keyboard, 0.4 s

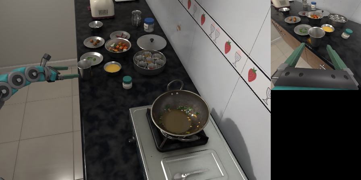R -322 759 896, 57 48 66, 76 0 -65, 80. Camera 1703, 1 70 71, 100 -1 0

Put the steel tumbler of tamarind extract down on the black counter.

> d2 s1
